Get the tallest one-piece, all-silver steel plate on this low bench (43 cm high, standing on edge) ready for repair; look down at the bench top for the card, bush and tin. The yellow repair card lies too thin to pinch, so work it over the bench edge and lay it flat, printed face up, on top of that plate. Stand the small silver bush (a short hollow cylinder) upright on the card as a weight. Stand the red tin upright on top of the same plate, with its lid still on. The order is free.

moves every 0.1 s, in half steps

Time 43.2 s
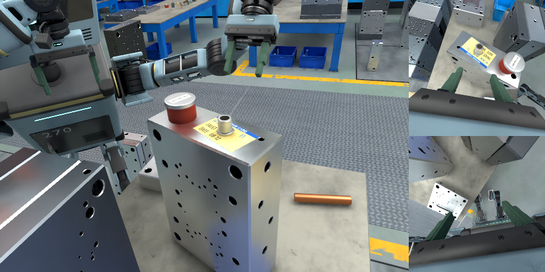C532 R413567423498600505408500462110e349548398 L516561407471574440410500543062e508576488

hold
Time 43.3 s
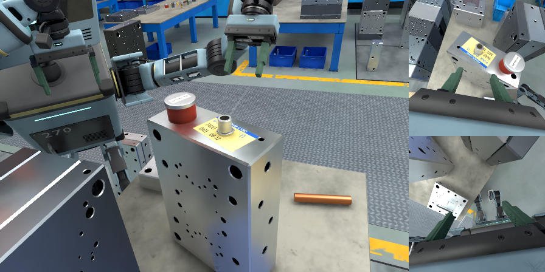C532 R413567423498600505408500462110e349548398 L516561407471574440410500543062e508576488

done
